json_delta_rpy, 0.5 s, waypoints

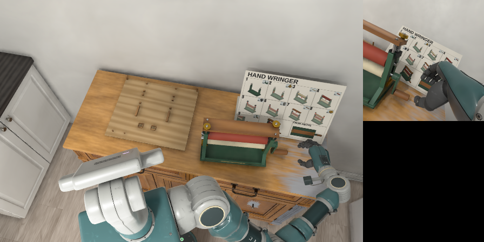R 197 -655 165, 48 8 -87, 83 -37 42, 44, tips 15 17 124, 21 77 125, 4 77 125, -13 77 122, -28 79 109. Base. Camera -87 -78 1256, 47 -13 -88, -30 -95 -2

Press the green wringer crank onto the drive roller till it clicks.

{"done": true}
